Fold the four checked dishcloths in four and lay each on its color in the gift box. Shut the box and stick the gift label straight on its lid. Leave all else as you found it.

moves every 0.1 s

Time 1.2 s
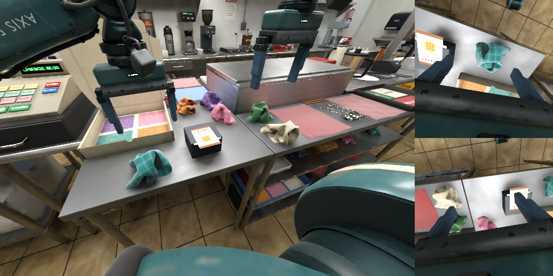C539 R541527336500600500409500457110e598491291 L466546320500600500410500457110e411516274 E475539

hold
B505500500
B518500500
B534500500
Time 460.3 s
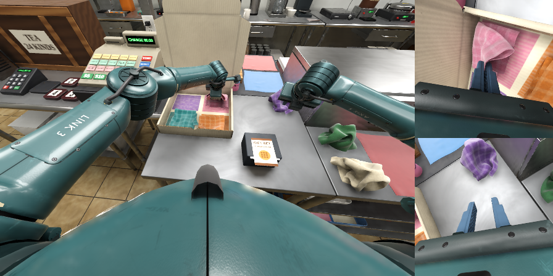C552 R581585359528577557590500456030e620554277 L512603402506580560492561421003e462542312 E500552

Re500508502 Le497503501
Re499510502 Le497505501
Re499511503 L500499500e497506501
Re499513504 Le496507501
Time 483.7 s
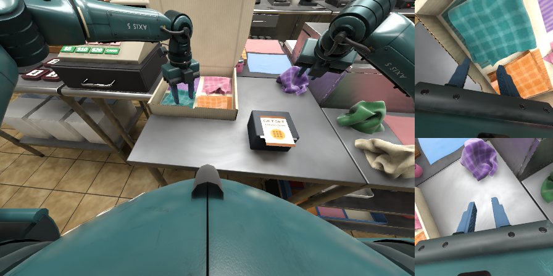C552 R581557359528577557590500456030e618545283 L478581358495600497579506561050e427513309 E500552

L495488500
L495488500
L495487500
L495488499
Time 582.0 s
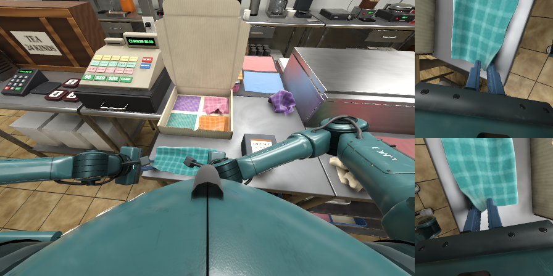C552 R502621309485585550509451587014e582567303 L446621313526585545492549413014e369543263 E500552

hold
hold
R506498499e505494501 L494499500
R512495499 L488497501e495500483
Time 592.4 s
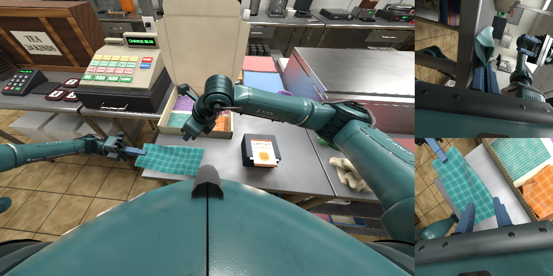C552 R485592327460589522548500588035e580560307 L439619323598515490515401499002e378556276 E500552

R530488508501511501500 L503492500501500507500
R532492510502513501500 L504488500501500509500
R533494511502514501500 L505487499501500510500
R533494511502515501500 L505487500501500511500
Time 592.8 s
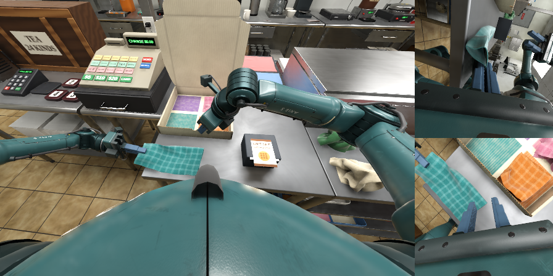C552 R499588331463588531563499577030e591558303 L441614322596527490527404498002e374550273 E500552

R533494512502515501500 L504486500501500511500
R533494511501515501500 L504485500501500510500
R533494511501515501500 L505485500501500510500
R533493512502515501500 L505486500501500511500
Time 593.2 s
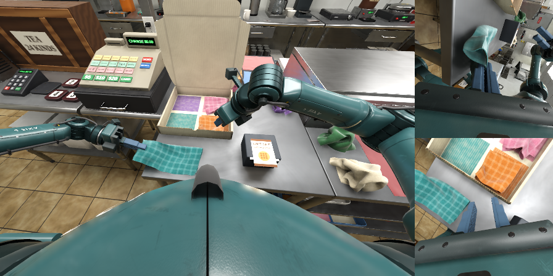C552 R512586335469586540577499563030e601557297 L443609322591541491540409496002e371543269 E500552

R533493512502514501500 L504486500501500511500
R533494511502514501500 L504485500501500510500
R534494511502515501500 L504486500501500510500
R535492511502515501500 L504486500501500510500
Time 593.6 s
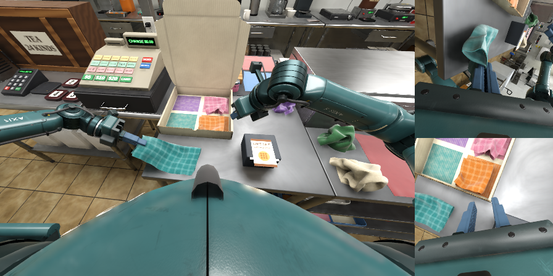C552 R528582341478584550591499542030e609555291 L445602322582556492556417495002e370538266 E500552

R534493512502515501500 L504485500501500511500
R533495512502515501500 L505485500501501511500e501486501
R533499513502515501500 L509483500501501511500e502485504
R533503513502515500500 L513482500501500512500e504483507
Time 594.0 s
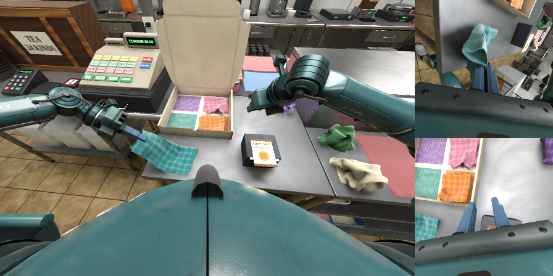C552 R541580345487582555597499523030e615554285 L446596322573568493567426493002e370533266 E500552

R532505513502515500500e509497490 L515481501501500513500
R531504513502515500500 L515479502501500513500
R532504515502515499500 L514480501501500513500
R533505514502516499500 L514481500501500512500
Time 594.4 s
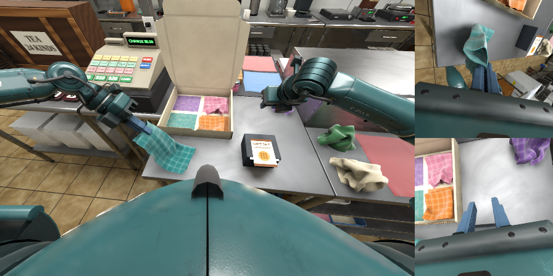C552 R557582352502581559600499498030e618553281 L453586323557582494582443492002e374524271 E500552

R532505514502516500500 L514481501501500512500
R532505514502515500500 L514480502501500512500
R533505514502515499500 L515480501501500513500
R533505513502515499500 L514480501501500513500
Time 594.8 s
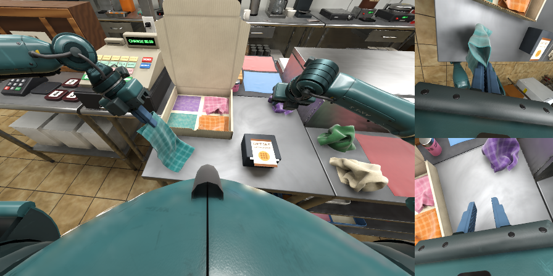C552 R571584358517579559597499475030e620553279 L460577323541591496591459491002e381514278 E500552

R533504513502515500500 L514479501501500512500
R531504511502514500500 L513480501501500511500
R519502506501509500500 L508488500501500508500
R506501502
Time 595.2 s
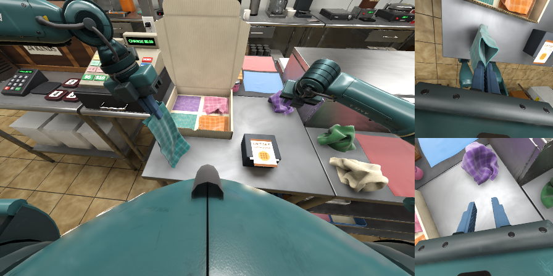C552 R583586362528578557590500457030e620554278 L465570323526597498596474491002e389504284 E500552

hold
hold
hold
R500500500
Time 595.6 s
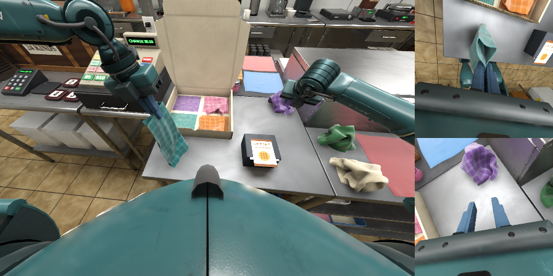C552 R583586362528578557590500456030e620554278 L465570323526597498596474491002e389504284 E500552

hold
L501498501
L506491505500500504500
L510484509501500507500
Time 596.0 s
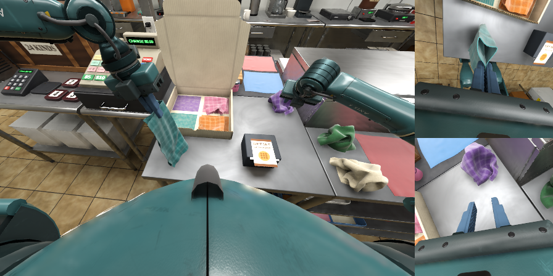C552 R583586362528578557590499456030e620554278 L466568324524597498597476491002e391503285 E500552

L512481511501500508500e526480510
L511482511501500508500
L511483511501500509500
L511483512501500509500
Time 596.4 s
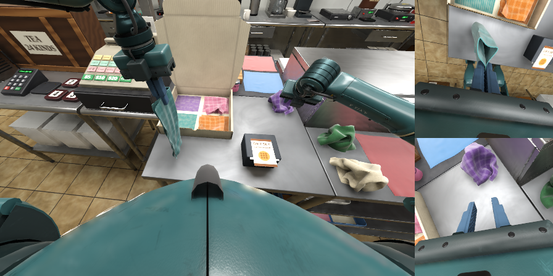C552 R583586362528578557590499456030e620554278 L471560329511599499599489490002e403495289 E500552

L512482512501500508500
L512482510501500508500
L512482509501500508500
L512483511501500508500
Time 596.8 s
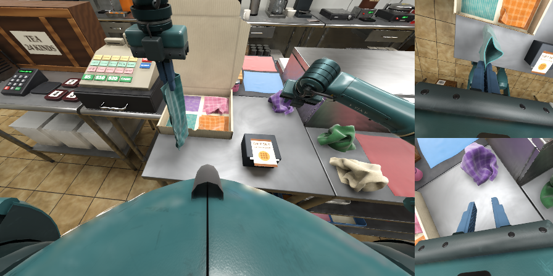C552 R583586362528578557590500456030e620554278 L476552334499600500600501490002e415490292 E500552

L509489516501500507500
L507495521501500506500
L506498524501500505500
L507497525501500505500
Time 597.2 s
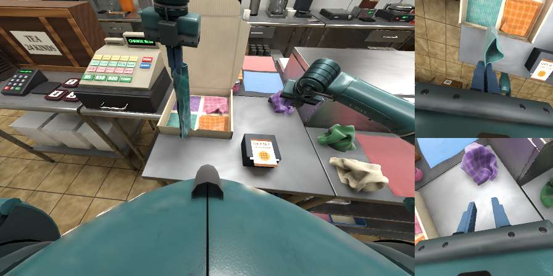C552 R583586362528578557590500456030e620554278 L479549342490599501599510490002e426489296 E500552

L507497524501500506500
L506498523500500506500
L505498524501500505500
L505500524501500505500
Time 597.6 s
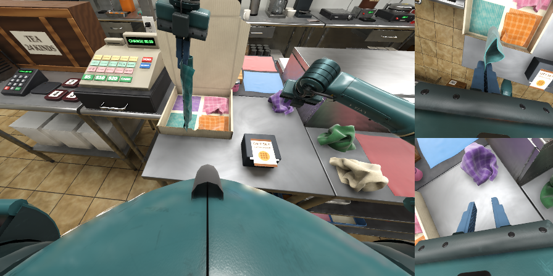C552 R583586362528578557590500456030e620554278 L482548352482598502598518491002e437492301 E500552

L505505522501501504500
L505511520501501503500
L505514520501500503500
L505514519501500503500
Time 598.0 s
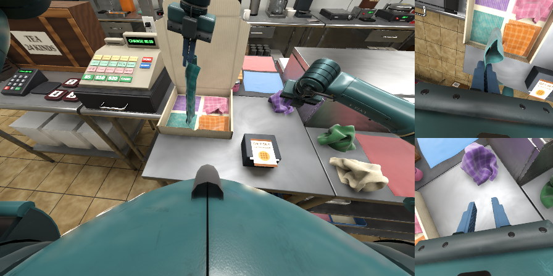C552 R583586362528578557590500456030e620554278 L484551362477597503597523490002e448499305 E500552

L506513519501500504500
L505512517
L503507510500500502500
L501502504
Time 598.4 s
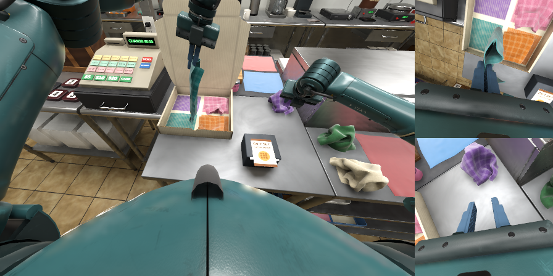C552 R583586362528578557590500456030e620554278 L486556368473596503596527491002e456506307 E500552

hold
hold
hold
hold
